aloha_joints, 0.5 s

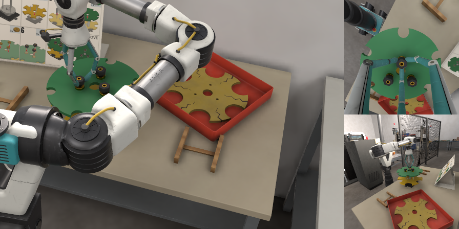R joints 107 34 -87 105 -78 97 -106, 459 -52 203, 0 0 -100, 100 -6 0, 25, tips 0 -19 199, 17 9 199, -17 10 199. Torso joints 290. Base. Camera -632 -439 1140, 73 6 -68, 14 -99 7
[1.865, 0.600, -1.522, 1.827, -1.366, 1.689, -1.843, 0.15, 0.000, -0.019, 0.199, 0.017, 0.009, 0.199, -0.017, 0.010, 0.199, 0.290, 0.000, 0.000, 0.000]

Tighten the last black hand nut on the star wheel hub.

[1.941, 0.605, -1.618, 1.830, -1.318, 1.623, -0.499, 0.06, 0.000, -0.001, 0.192, -0.007, -0.003, 0.189, 0.006, -0.004, 0.190, 0.290, 0.000, 0.000, 0.000]
